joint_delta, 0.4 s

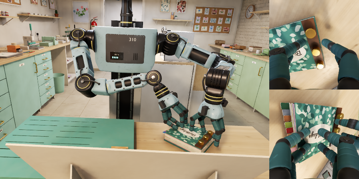R joints 44 -10 -75 88 20 -71 33, 390 248 59, 39 51 -77, 47 61 64, 14, tips 19 -15 131, 19 15 131, -19 15 131, -19 -15 131. L joints 47 64 -51 103 -107 93 65, 458 332 59, 0 0 -100, 84 54 0, 30, tips 19 22 131, 19 -24 131, -19 -56 131, -19 56 131. Torso joints 684. Base. Camera 1062 40 441, -94 2 -33, 0 100 4

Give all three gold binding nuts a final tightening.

R496499494485495510501516t500485504i500500500m500499500r500484504 L529431497439473527615501t500501499i500500500m500500500r500500500 T499 B500500500
